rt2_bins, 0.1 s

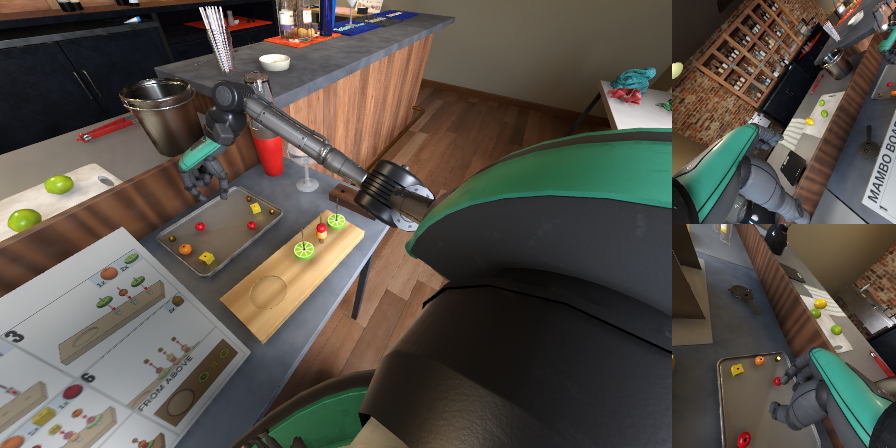R 570 -140 137, -8 3 -100, 51 86 -2, 16, tips 15 25 125, 15 68 125, 6 43 74, -10 40 66, -21 39 59. L 320 422 454, 35 10 -93, -91 28 -31, 96, tips 15 12 123, 21 -106 124, 4 -106 125, -13 -107 122, -28 -104 102. Base. Head -43 46. Camera 79 -55 508, 48 -47 -74, -68 -73 3

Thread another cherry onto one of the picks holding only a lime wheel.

0 140 138 121 129 129 130 212 128 128 128 128 128 128 128 128 128 128 128 128 128 128 128 128 128 128 128 128 128 0 128 128 128 128 128 128 128 128 128 128 128 128 128 128 128 128 128 128 128 128
